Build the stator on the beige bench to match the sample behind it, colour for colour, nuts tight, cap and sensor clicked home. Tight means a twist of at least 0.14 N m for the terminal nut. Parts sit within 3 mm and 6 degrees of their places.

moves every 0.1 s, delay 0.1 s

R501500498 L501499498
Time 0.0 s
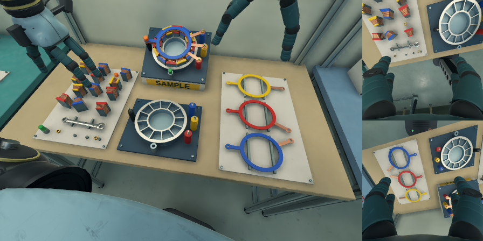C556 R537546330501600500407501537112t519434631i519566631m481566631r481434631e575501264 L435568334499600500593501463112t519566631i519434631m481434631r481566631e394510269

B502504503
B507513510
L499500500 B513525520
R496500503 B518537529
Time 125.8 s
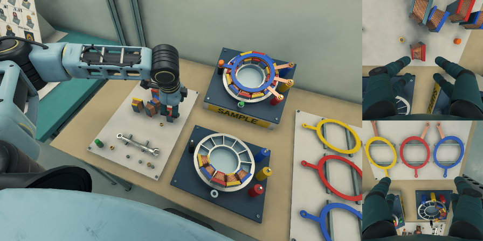C556 R616578285500600501463501407112t519434631i519566631m481566631r481434631e626534211 L497617345507597523524476594043t519530631i519470631m481470631r481530631e418554321

L499522498
L499525498
L499524499
L499520498
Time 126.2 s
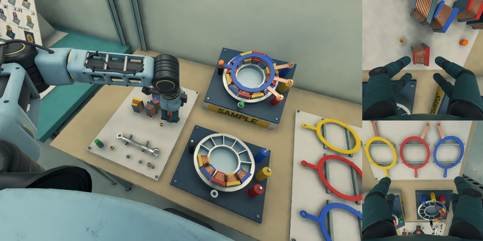C556 R616578285500600501463501407112t519434631i519566631m481566631r481434631e626534211 L497624345506597523524477594043t519530631i519470631m481470631r481530631e419556321

L499515498
hold
L499504499
hold
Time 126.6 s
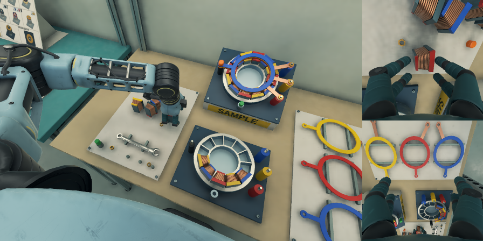C556 R616578285500600501463501407112t519434631i519566631m481566631r481434631e626534211 L497628344506597523524477594043t519530631i519470631m481470631r481530631e419558321

hold
hold
Lt500495500i500505500m500504500r500495500
hold
Li500505500r500495500
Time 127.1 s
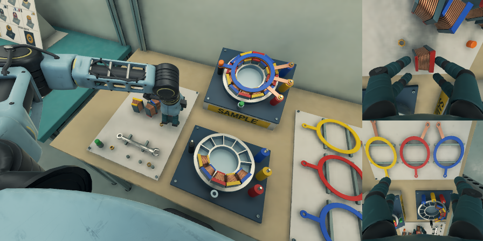C556 R616578285500600501463501407112t519434631i519566631m481566631r481434631e626534211 L497629344507597523524476594040t519528631i519472631m481471631r481528631e419558321

Lt500496500i500505500m500504500r500495500
Lt500501500i500505500m500504500r500495500
Lt500501500i500505500r500495500
Li500501500m500504501r500495500
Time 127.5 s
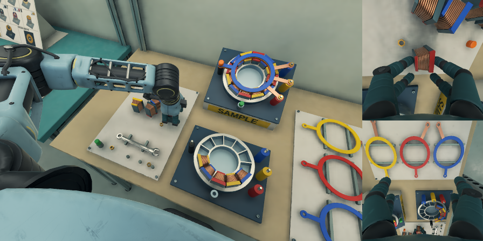C556 R616578285500600501463501407112t519434631i519566631m481566631r481434631e626534211 L497629344507597523524476594033t519526631i519477631m481476631r481522631e419558321

Li500499500m500504501r500495500
Lm500504500r500495500
Lm500505500r500495500
Lm500505500r500495500
